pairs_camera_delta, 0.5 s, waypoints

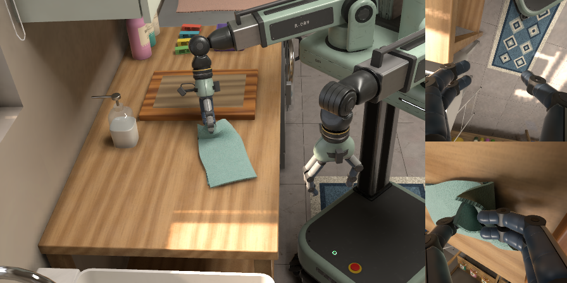R -9 -49 1679, 13 97 22, -7 -22 97, 19, tips 0 -49 144, 12 -13 126, -12 -13 126. L 280 101 1282, 9 77 63, 99 -15 4, 70, tips 0 44 146, 12 -43 147, -12 -43 146. Camera 1051, -9 -78 -62

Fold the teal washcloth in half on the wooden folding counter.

R: position x=+0 y=-2 z=-2 grip=+1 thumb thumb_x=+0 thumb_y=+0 thumb_z=+0 index index_x=+0 index_y=+2 index_z=+2 middle middle_x=+0 middle_y=+2 middle_z=+2 | L: thumb thumb_x=+0 thumb_y=+0 thumb_z=+0 index index_x=+0 index_y=+0 index_z=+0 middle middle_x=+0 middle_y=+0 middle_z=+0
